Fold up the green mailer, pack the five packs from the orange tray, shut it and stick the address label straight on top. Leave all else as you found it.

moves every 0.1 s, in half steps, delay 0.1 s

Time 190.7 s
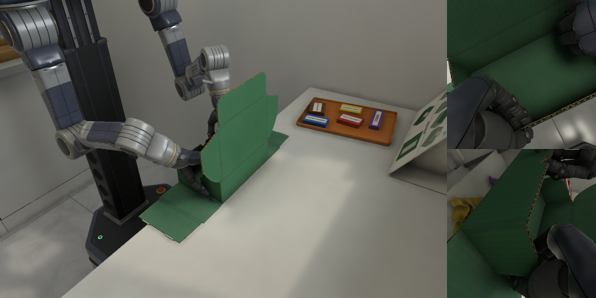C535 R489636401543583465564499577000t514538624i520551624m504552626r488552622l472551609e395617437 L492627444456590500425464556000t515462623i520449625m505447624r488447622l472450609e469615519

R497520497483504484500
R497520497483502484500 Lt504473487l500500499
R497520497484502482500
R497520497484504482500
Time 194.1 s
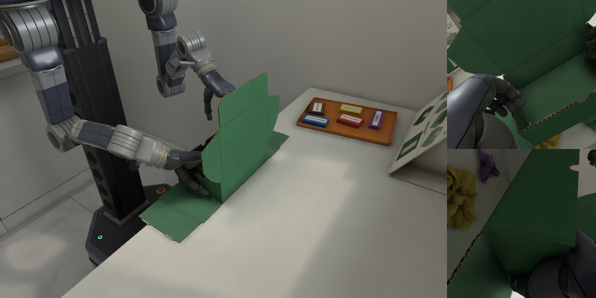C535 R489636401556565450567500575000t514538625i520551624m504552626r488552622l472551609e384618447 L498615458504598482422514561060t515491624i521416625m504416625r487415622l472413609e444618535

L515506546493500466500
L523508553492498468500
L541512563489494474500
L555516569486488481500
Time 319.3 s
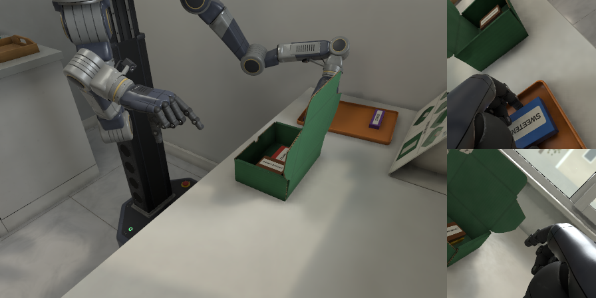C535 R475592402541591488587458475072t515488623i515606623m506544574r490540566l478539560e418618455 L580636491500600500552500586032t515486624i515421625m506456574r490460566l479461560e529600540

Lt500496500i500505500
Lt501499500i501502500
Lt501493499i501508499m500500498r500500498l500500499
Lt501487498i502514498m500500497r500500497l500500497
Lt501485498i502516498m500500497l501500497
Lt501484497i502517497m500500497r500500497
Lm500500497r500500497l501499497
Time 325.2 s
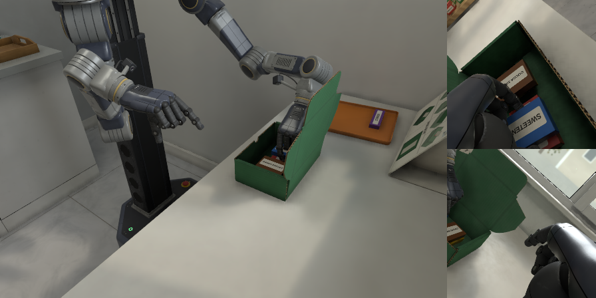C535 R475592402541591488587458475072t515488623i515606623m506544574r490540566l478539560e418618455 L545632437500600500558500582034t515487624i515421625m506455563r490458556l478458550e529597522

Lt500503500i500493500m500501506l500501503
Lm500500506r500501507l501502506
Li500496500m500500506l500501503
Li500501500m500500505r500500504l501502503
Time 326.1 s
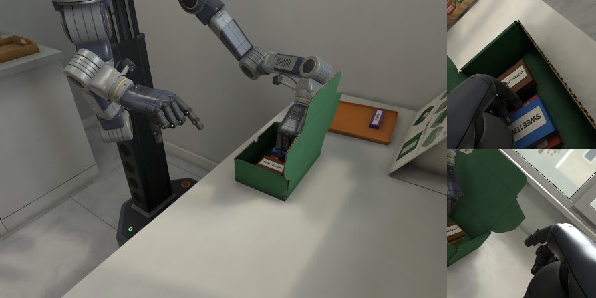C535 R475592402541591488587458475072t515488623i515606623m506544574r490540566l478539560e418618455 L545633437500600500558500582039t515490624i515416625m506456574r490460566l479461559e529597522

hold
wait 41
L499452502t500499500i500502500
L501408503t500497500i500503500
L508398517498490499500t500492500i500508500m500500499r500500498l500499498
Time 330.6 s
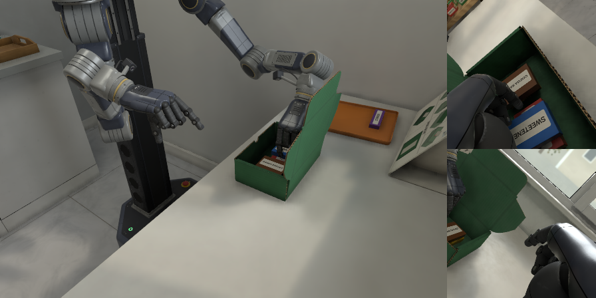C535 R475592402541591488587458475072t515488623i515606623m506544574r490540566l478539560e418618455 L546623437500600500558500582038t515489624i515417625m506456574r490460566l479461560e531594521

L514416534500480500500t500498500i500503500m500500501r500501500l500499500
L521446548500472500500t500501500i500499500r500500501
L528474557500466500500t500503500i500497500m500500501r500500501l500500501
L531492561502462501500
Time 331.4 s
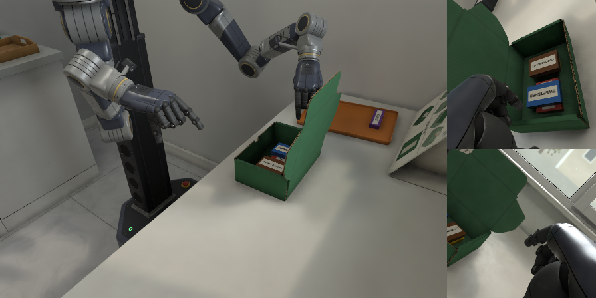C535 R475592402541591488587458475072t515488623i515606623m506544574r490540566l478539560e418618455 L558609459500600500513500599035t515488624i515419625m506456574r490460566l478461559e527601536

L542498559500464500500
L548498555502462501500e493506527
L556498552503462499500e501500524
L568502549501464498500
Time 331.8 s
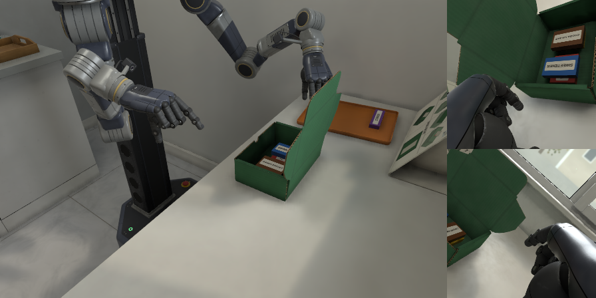C535 R475592402541591488587458475072t515488623i515606623m506544574r490540566l478539560e418618455 L569609472500600500484500599035t515488624i515419625m506456574r490460566l478461559e525603542

L579506544500464500500
L588508539500462500500
L594510536501462498500
L594510534501464498500
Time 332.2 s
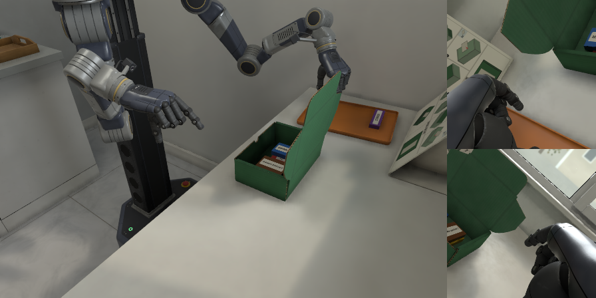C535 R475592402541591488587458475072t515488623i515606623m506544574r490540566l478539560e418618455 L588611480499600500457500590035t515488624i515419625m506456574r490460566l478461559e527601544

L594508536501464498500
L592506535501462498500
L593504533501462498500
L593504531499464497500
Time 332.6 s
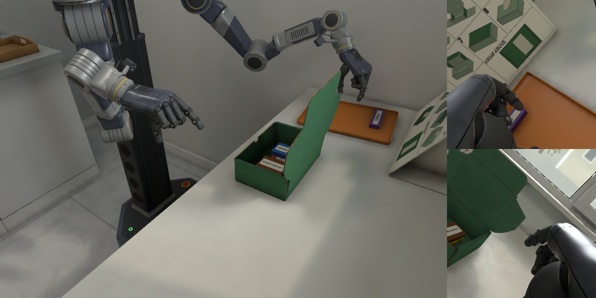C535 R475592402541591488587458475072t515488623i515606623m506544574r490540566l478539560e418618455 L609613488499600500434499575035t515488624i515419625m506456574r490460566l478461559e533595543

L593506531499464497500
L595506532501462498500
L589504531501464498500
L553502518501478498500
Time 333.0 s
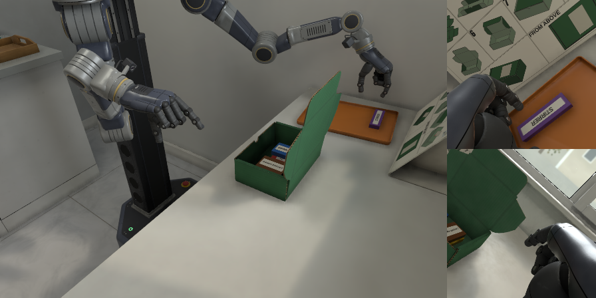C535 R475592402541591488587458475072t515488623i515606623m506544574r490540566l478539560e418618455 L629615495499600500416499554035t515488624i515419625m506456574r490460566l478461559e541586540

L516500504
hold
hold
hold
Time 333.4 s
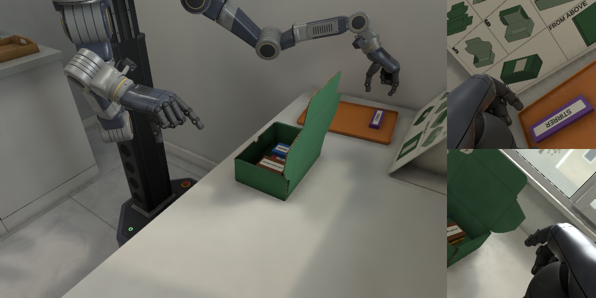C535 R475592402541591488587458475072t515488623i515606623m506544574r490540566l478539560e418618455 L632615496499600500414499552035t515488624i515419625m506456574r490460566l478461559e542585539

hold
L498498499
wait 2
L496498498
L498504495
L498540475
L498576458
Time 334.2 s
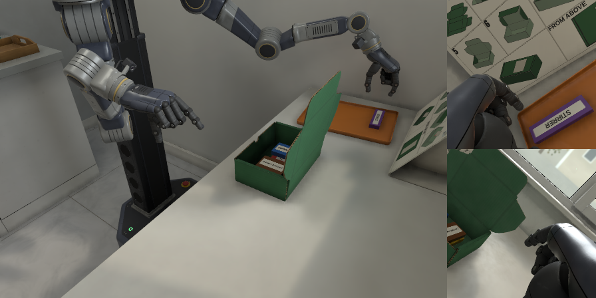C535 R475592402541591488587458475072t515488623i515606623m506544574r490540566l478539560e418618455 L632616494500600500414500552035t515488624i515419625m506456574r490460566l478461559e541585538

L497582462e493510482
L497566477e493508491
L498550490499498497500
L498536499
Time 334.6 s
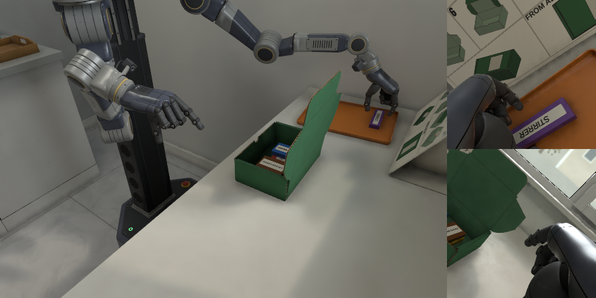C535 R475592402541591488587458475072t515488623i515606623m506544574r490540566l478539560e418618454 L631633487499600500414499552035t515488624i515419625m506456574r490460566l478461559e540588535

L499518502
hold
L497502501
hold
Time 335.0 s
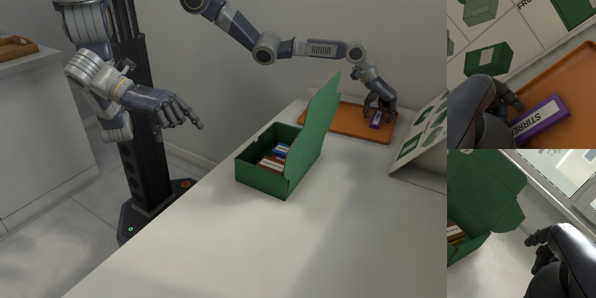C535 R475592402541591488587458475072t515488623i515606623m506544574r490540566l478539560e418618455 L632636487500600500414500551035t515488624i515419625m506456574r490460566l478461559e540588535

Li500499500
Lt500494500i500505500
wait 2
Lt500495500i500505500
Li500505500
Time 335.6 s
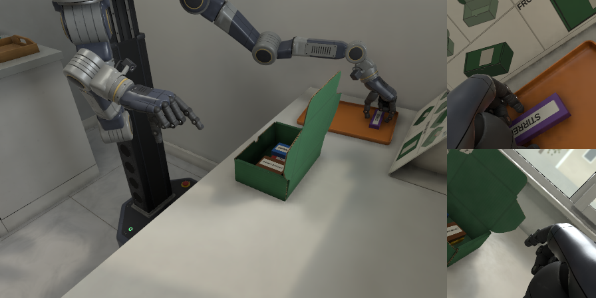C535 R475592402541591488587458475072t515488623i515606623m506544574r490540566l478539560e418618455 L632636487500600500414500551029t515484624i515423625m506456574r490460566l478461559e540588535

Lt500496500i500505500
Lt500495500i500505500
Li500505500
Lt500495500i500505500
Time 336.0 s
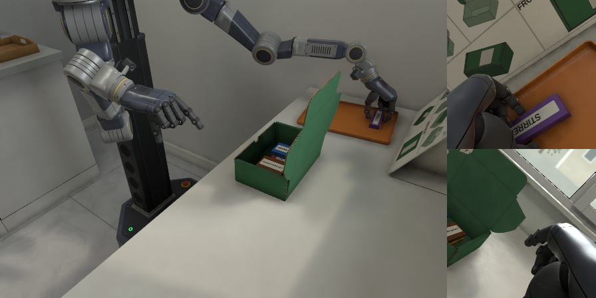C535 R475592402541591488587458475072t515488623i515606623m506544574r490540566l478539560e418618454 L632636487500600500414500551025t515481625i515427626m506456574r490460566l478461559e540588535

Lt500495500i500506500
Lt500494500i500506500
Lt500494500i500506500
Lt500494500i500507500
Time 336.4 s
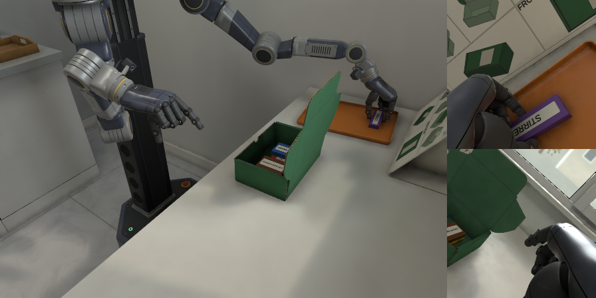C535 R475592402541591488587458475072t515488623i515606623m506544574r490540566l478539560e418618454 L632636487500600500414500551018t515477625i515432626m506456574r490460566l478461559e540588535

Lt501495499i501506499
Lt501489497i502512496m500500497r500500498l501500498
Lt502484495i503517494r500500497
Lt501483495m500500497l501500497
Li502516495m500500497r500500497
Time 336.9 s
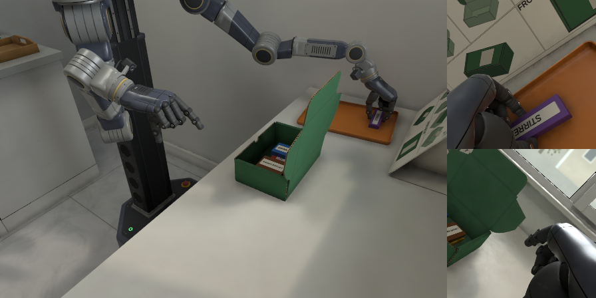C535 R475592402541591488587458475072t515488623i515606623m506544574r490540566l478539560e418618454 L632636487500600500414500551016t515476624i516434625m506456572r490460564l479461558e540588535

Lm500500497r500500497l501500498
Lm500500497l501500498
Lm500500497r500500497l500500498
hold
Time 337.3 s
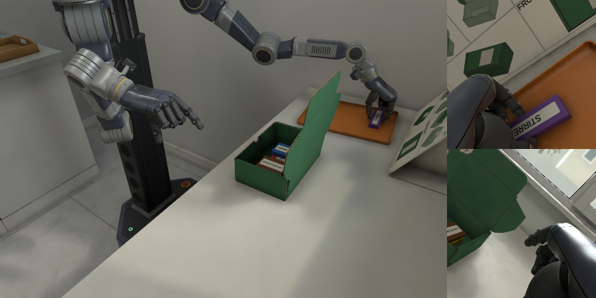C535 R475592402541591488587458475072t515488623i515606623m506544574r490540566l478539560e418618454 L632636487500600500414500551015t515476624i515435625m506456568r490460560l479460554e540588535

Lm500500497r500499497l500500498
hold
Lt502483496m500500497r500499498l500499498
L499474502
L499430502
L494394499m500499499r499499499l500499499
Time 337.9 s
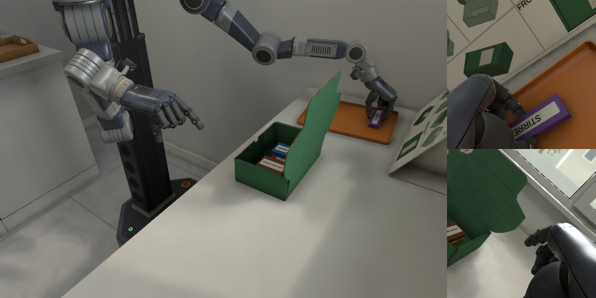C535 R475592402541591488587458475072t515488623i515606623m506544574r490540566l478539560e418618454 L632633487500600500414500551016t515476624i515435625m506456564r490459557l478460552e540587535

L480390496
L455410489
L423442482500502500500r500498499l500499499
L401472477501504503500
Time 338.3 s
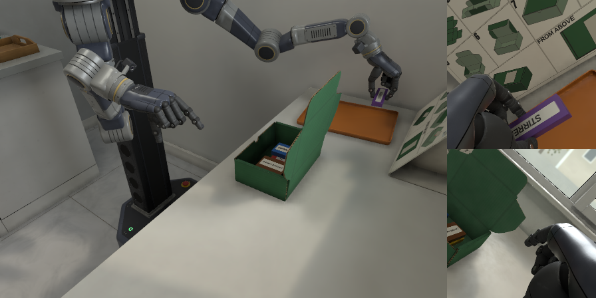C535 R475592402541591488587458475072t515488623i515606623m506544574r490540566l478539560e418618454 L625612486501600500414501551016t515476624i515435625m506455563r490458556l478459551e539589537

L394488474501504503500
L391496475e457544510
L390498477499502502500
L390498477501504503500
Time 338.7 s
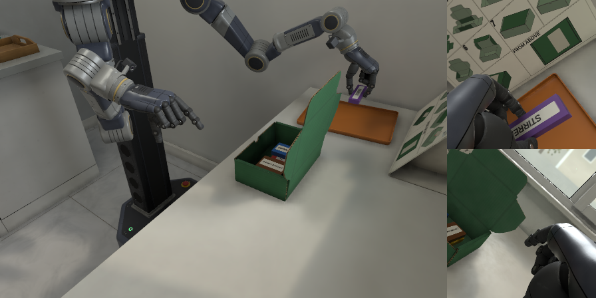C535 R475592402541591488587458475072t515488623i515606623m506544574r490540566l478539560e418618455 L606609481501600500415501553016t515476624i515435625m506455563r490457556l478458551e532597539

L389498474
L391496471
L394494468500502500500
L400496460500504500500
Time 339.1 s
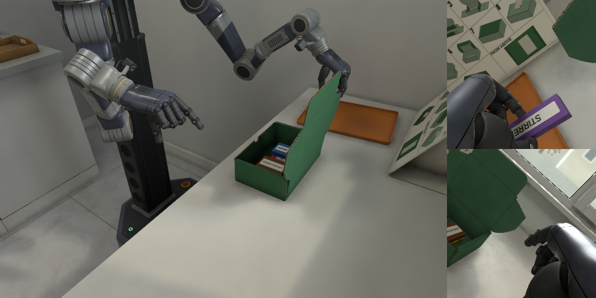C535 R475592402541591488587458475072t515488623i515606623m506544574r490540566l478539560e418618455 L582609476500600500416500554016t515476624i515435625m506455563r490457556l478458551e522605539

L405500448501504503500
L413500433
L424500418e509492463
L434502409500502500500
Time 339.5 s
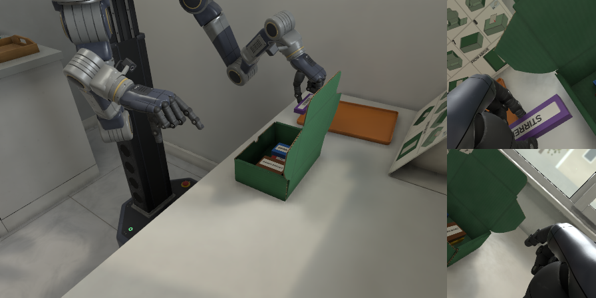C535 R475592402541591488587458475072t515488623i515606623m506544574r490540566l478539560e418618455 L560608462500600500417500556016t515476624i515435625m506455563r490457556l478458551e518607531

L442504408
L445504405499504502500
L449504406
L452516414
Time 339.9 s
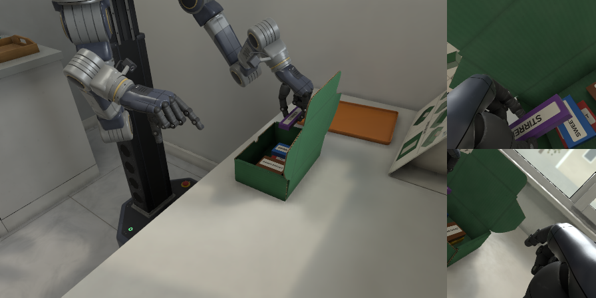C535 R475592402541591488587458475072t515488623i515606623m506544574r490540566l478539560e418618455 L547609441499600501418499557016t515476624i515435625m506455563r490457556l478458551e520602518

L456534425
L469556450498502499500
L487574479e484518513
L496572498498500499500e485520524
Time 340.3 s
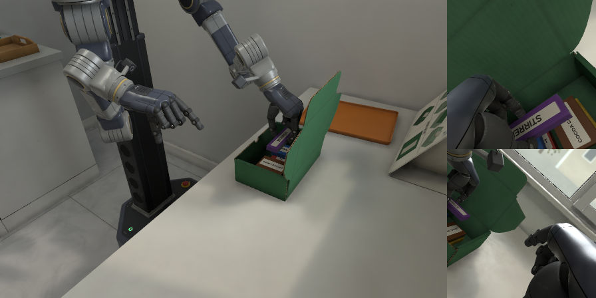C535 R475592401541591488587458475072t515488623i515606623m506544574r490540566l478539560e418618455 L540619427500600501419499558016t515476624i515435625m506455563r490457556l478458551e517602514

L500552504
L499528502
L499510502
L499502502
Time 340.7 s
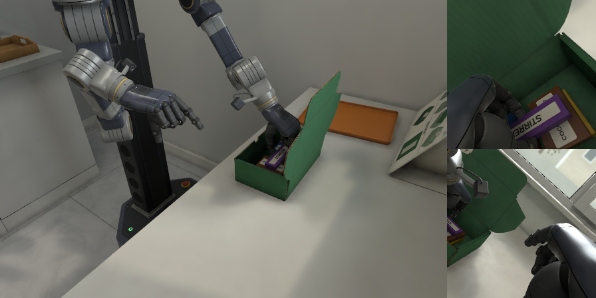C535 R475592402541591488587458475072t515488623i515606623m506544574r490540566l478539560e418618455 L540628427500600500418500558016t515476624i515435625m506455563r490457556l478458551e515605517

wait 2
Lt501488497i502511497
Lt500496499i500503499
Lt500501500i500499500
Lt500502500i500498500
Lt500503500i500497500
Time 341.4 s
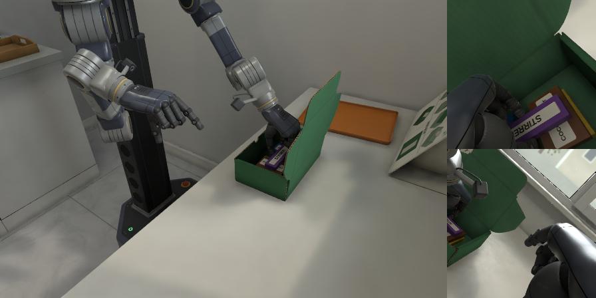C535 R475592402541591488587458475072t515488623i515606623m506544574r490540566l478539560e418618455 L540629427500600500418500558019t515478624i515433625m506455563r490457556l478458551e515605517

Lt500503500i500497500
hold
Lt501500500i500497500m500501504r500502504l501502503
Lt500499500i500497500m500502507r500501503l500501503
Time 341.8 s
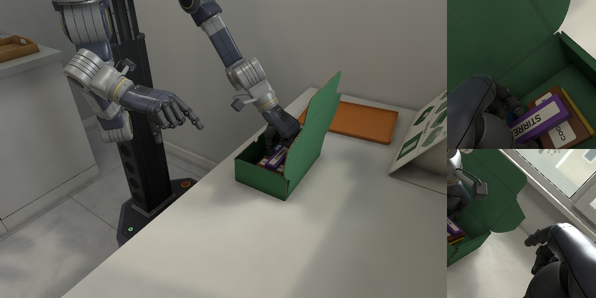C535 R475592402541591488587458475072t515488623i515606623m506544574r490540566l478539560e418618455 L540629427500600500418500558023t515480624i515430625m506455564r490457556l478458551e515605517

Lm500502508r500502507l501502506
Lm500500506r500500504l500501503
Lm500499504r500500504
Lm500500502r500500502l500500502
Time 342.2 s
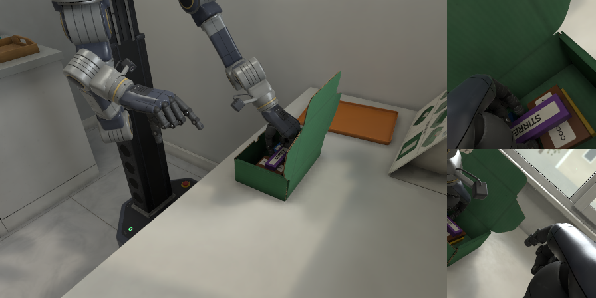C535 R475592402541591488587458475072t515488623i515606623m506544574r490540566l478539560e418618455 L540629427500600500418500558023t515479624i515427625m506457572r490458562l478460556e515605517

Lm500500502r500500502
hold
Lr500500502l501500502
L500498504r500501501
Lr500501501
Lr500501501l500501501
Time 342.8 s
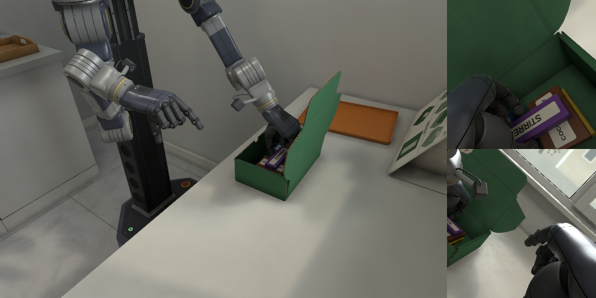C535 R475592402541591488587458475072t515488623i515606623m506544574r490540566l478539560e418618455 L540629427500600500418500558023t515479624i515427625m507457574r490459565l479460559e515605517

hold
hold
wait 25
R510460507501500503500t500508502i499492502 L499474502t500504500i500496500
R526424511502502505500t500517502i499482502 L499448502t500506500i500494500
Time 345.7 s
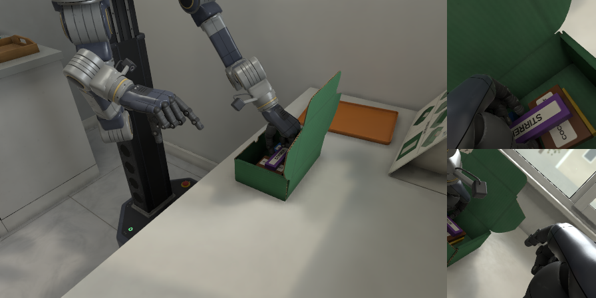C535 R476589402540591488587458475070t515489623i515604624m506544574r490540566l478539560e419618450 L540627428500600500418500558023t515480624i515427625m507457574r490460566l478461560e516604516

R553428518502506510500t500516501i500483501 L499436502i500494500
R578450527504508515500t500511500i500488500 L501438509499500502500
R590460534507508518500t500509500i500489500 L512450538494500504500
R592462535507508518500t500513500i500487500 L527462568488500508500
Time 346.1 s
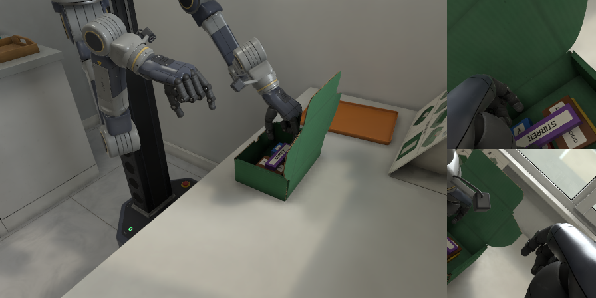C535 R491577407530595490590469469043t515506625i515585625m506544574r490540566l478539560e434610426 L541614430499600498418500558031t515485624i515421625m506457574r490460566l479461560e518602515

R591464537506508516500t500513500i500488500 L532474588486500512500
R591464537506510516500t500510500i500495500e586432456 L534480593486500512500
R593466533506510518500t500498500i500499500e572422448 L531488589485500509500
R593470527506508518500t501506499i501490499m500500499r500500499l501500498e564416451 L527494579487500510500
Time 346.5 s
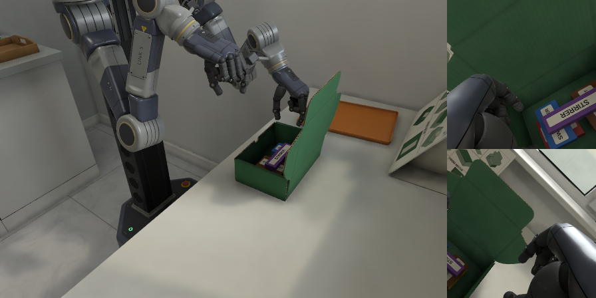C535 R511570414516599493591483461026t515518625i515575625m506543574r490540566l478539560e453594414 L548610449491599487418500558032t515485624i515421625m506457574r490460566l479461560e514609529

R593474516508510517500t500501500i500497500m500500501r500500499l501500499e565422475 L515514546492500508500
R597476507509512515500t500505500m500500501r501500500e566430498 L503532512497500503500
R603480494508512512500t500511498i500492498m500500499r500500499e561436509 L496526498
R605484484507512509500t500502500i500501500m500501500r500500501e555436513
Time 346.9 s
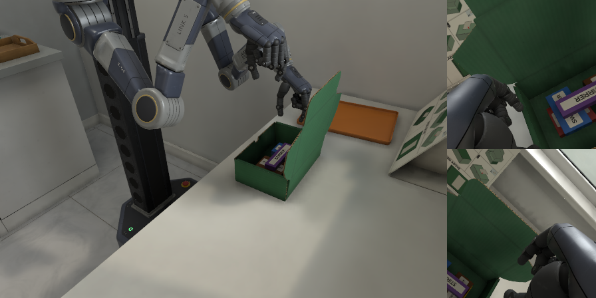C535 R532565415503600498588497453020t515522624i515570625m506543574r491540566l479539559e467578412 L550614454488598483418500558032t515485624i515421625m506457574r490460566l479461560e508612534

R602486480507514509500t500499500 L497500501
R596490480507514509500m500500501
R582508481507512509500
R564526484506508507500
